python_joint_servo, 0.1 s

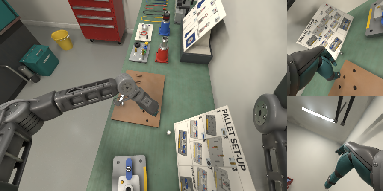R joints 86 12 -16 97 16 -72 24, 604 -151 1692, 90 23 -37, 38 -1 92, 96, tips 15 -12 123, 21 106 124, 4 106 125, -13 107 122. L joints 70 35 -83 98 102 -58 -71, 469 -1 1013, 20 -14 -97, 50 86 -2, 13, tips 16 -27 124, 16 -65 125, 6 -44 74, -10 -40 66. Torso joints 450. Base. Head 6 60. Camera 226 7 1597, 49 5 -87, 11 -99 0
right.servo_j([1.498, 0.212, -0.283, 1.696, 0.280, -1.259, 0.411])
right.gripper.move(0.096)
right.move_thumb(0.015, -0.012, 0.123)
right.move_index(0.021, 0.106, 0.124)
right.move_middle(0.004, 0.106, 0.125)
right.move_ring(-0.013, 0.107, 0.122)
left.servo_j([1.218, 0.605, -1.451, 1.712, 1.781, -1.013, -1.242])
left.gripper.move(0.013)
left.move_thumb(0.016, -0.027, 0.124)
left.move_index(0.016, -0.065, 0.125)
left.move_middle(0.006, -0.044, 0.074)
left.move_ring(-0.010, -0.040, 0.066)
torso.move(0.450)
base.move(0.000, 0.000, 0.000)
head.move(0.110, 1.050)

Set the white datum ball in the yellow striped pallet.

right.servo_j([1.498, 0.213, -0.282, 1.697, 0.280, -1.259, 0.411])
left.servo_j([1.212, 0.553, -1.482, 1.783, 1.726, -0.969, -1.250])
left.gripper.move(0.014)
left.move_thumb(0.015, -0.026, 0.124)
left.move_index(0.015, -0.067, 0.125)
left.move_middle(0.006, -0.044, 0.075)
left.move_ring(-0.010, -0.040, 0.067)
